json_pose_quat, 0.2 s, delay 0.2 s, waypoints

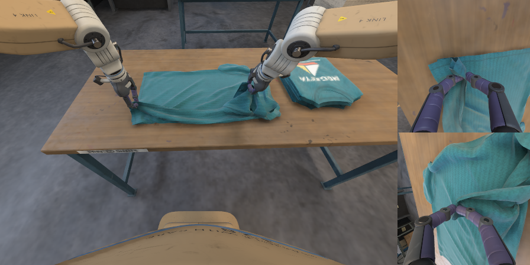R 611 -211 93, 57 1 -82, -82 -2 -57, 0, tips 0 -22 145, 0 -8 142. L 553 254 63, 22 1 -98, 98 2 22, 0, tips 0 10 145, 0 -6 147. Base. Head 0 54. Camera 104 0 480, 58 0 -81, 0 -100 0
{"right": {"position": [0.611, -0.211, 0.093], "rotation": [0.213, -0.681, 0.667, -0.212], "gripper": 0.000, "thumb": [0.000, -0.022, 0.145], "index": [0.000, -0.008, 0.142]}, "left": {"position": [0.553, 0.254, 0.063], "rotation": [0.077, 0.694, 0.712, 0.079], "gripper": 0.000, "thumb": [0.000, 0.010, 0.145], "index": [0.000, -0.006, 0.147]}, "base": [0.000, 0.000, 0.000], "head": [-0.002, 0.941]}

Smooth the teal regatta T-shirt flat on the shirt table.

{"right": {"position": [0.638, -0.211, 0.077], "rotation": [0.241, -0.674, 0.658, -0.236], "thumb": [0.000, 0.001, 0.135], "index": [0.000, -0.032, 0.124]}, "left": {"position": [0.567, 0.255, 0.054], "rotation": [0.089, 0.692, 0.710, 0.091], "thumb": [0.000, -0.014, 0.132], "index": [0.000, 0.030, 0.122]}, "base": [0.001, 0.000, 0.000], "head": [-0.003, 0.941]}
